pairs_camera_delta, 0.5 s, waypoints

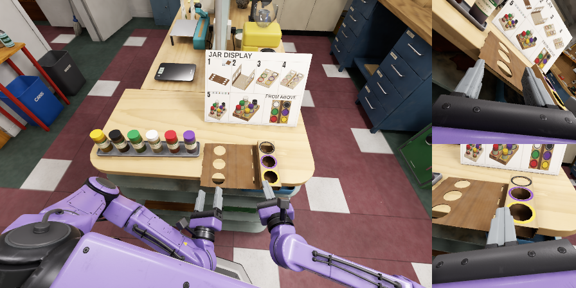R 167 140 638, -7 -60 80, 96 -24 -10, 0. L -20 170 663, 12 -77 63, 83 -27 -49, 62. Base. Camera 660, 0 -59 -81

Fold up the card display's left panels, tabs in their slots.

R: position x=+20 y=-61 z=+26 rotation rx=-22.0 ry=-7.4 rz=-6.6 grip=+1 | L: position x=-2 y=+8 z=+24 rotation rx=+2.9 ry=+1.0 rz=-5.7 | base forward=+0 left=+0 turn_left=+0.0
